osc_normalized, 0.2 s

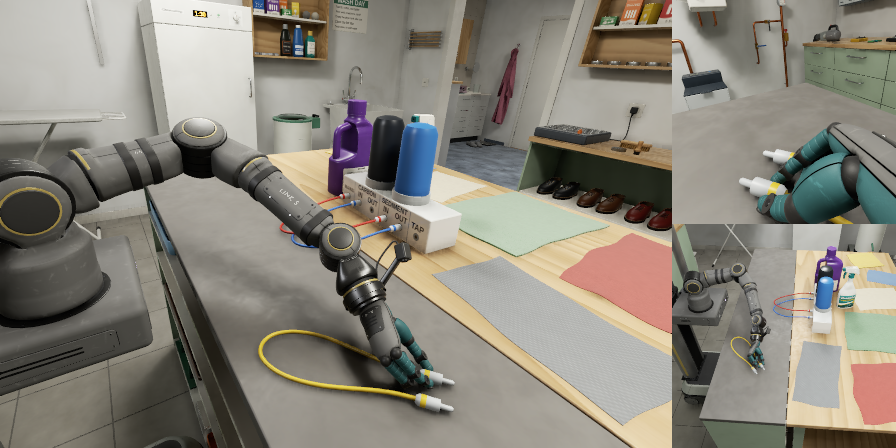R 472 -401 871, 52 -56 -65, -74 -68 0, 4, tips 14 27 105, 14 51 106, 6 36 62. Base. Camera 168 -606 1248, 52 74 -42, 83 -55 5

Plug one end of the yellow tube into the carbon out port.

[0.000, -0.001, 0.041, 0.000, 0.000, 0.000, 0.99, 0.007, 0.077, -0.032, 0.010, -0.072, -0.033, 0.000, 0.000, -0.013, 0.000, 0.000, 0.000]
